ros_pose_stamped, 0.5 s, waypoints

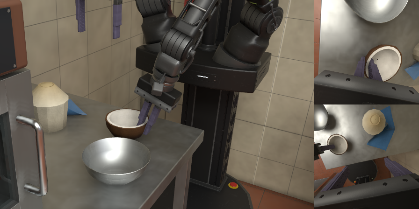R 419 -197 265, 0 0 -100, 0 -100 0, 110. L 505 11 42, 0 -31 -95, 0 -95 31, 13. Camera 1314 420 532, -83 -38 -42, -44 90 6
right_pose: {position: {x: 0.4185, y: -0.1966, z: 0.2648}, orientation: {x: -1.000, y: 0.000, z: 0.001, w: 0.000}}
right_gripper: {position: 0.1100}
left_pose: {position: {x: 0.5054, y: 0.0110, z: 0.0425}, orientation: {x: 0.988, y: -0.001, z: 0.001, w: 0.156}}
left_gripper: {position: 0.0130}

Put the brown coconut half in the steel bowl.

right_pose: {position: {x: 0.4184, y: -0.1967, z: 0.2648}, orientation: {x: -1.000, y: 0.000, z: 0.001, w: 0.000}}
left_pose: {position: {x: 0.5266, y: 0.0191, z: 0.1026}, orientation: {x: 0.988, y: -0.001, z: 0.001, w: 0.155}}
left_gripper: {position: 0.0000}
